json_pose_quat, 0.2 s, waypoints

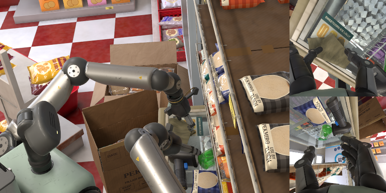R 413 -217 1007, 57 23 -79, -38 92 0, 72, tips 0 -72 145, 23 17 147, 0 18 147, -23 17 147. L 635 -62 872, 24 -4 -97, -25 -97 -2, 57, tips 0 27 145, 23 -105 127, 0 -48 147, -23 -103 129. Camera -379 -1018 2109, 52 60 -61, 69 -71 -11
{"right": {"position": [0.413, -0.217, 1.007], "rotation": [0.321, -0.184, 0.927, 0.063], "gripper": 0.072, "thumb": [0.000, -0.072, 0.145], "index": [0.023, 0.017, 0.147], "middle": [0.000, 0.018, 0.147], "ring": [-0.023, 0.017, 0.147]}, "left": {"position": [0.635, -0.062, 0.872], "rotation": [0.005, 0.984, -0.128, 0.121], "gripper": 0.057, "thumb": [0.000, 0.027, 0.145], "index": [0.023, -0.105, 0.127], "middle": [0.000, -0.048, 0.147], "ring": [-0.023, -0.103, 0.129]}}

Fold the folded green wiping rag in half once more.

{"right": {"thumb": [0.000, -0.072, 0.144]}, "left": {"position": [0.633, -0.058, 0.871], "rotation": [0.009, 0.976, -0.197, 0.097], "thumb": [0.000, 0.027, 0.146], "index": [0.023, -0.106, 0.126], "middle": [0.000, -0.047, 0.146]}}
